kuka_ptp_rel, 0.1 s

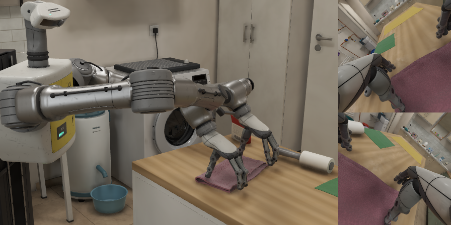R joints 98 37 -92 92 -114 84 -72, 647 -55 31, 0 0 -100, 87 -50 0, 101, tips 9 -9 133, 25 110 136, 6 108 136, -11 112 132. L joints 62 42 -41 77 -120 69 -167, 743 126 31, 0 0 -100, -90 44 0, 100, tips 9 9 133, 25 -107 136, 6 -107 136, -11 -110 132. Torso joints 652. Camera 643 -1360 623, -12 95 -28, 99 13 0

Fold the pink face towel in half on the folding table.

R: PTP_REL {A1 -0.07, A2 0.19, A3 -0.01, A4 -0.74, A5 0.03, A6 -0.41, A7 -0.84}
R: GRIP(103.7)
L: PTP_REL {A1 0.54, A2 -0.66, A3 -0.14, A4 -1.29, A5 -0.02, A6 -0.22, A7 -0.46}
L: GRIP(103.7)
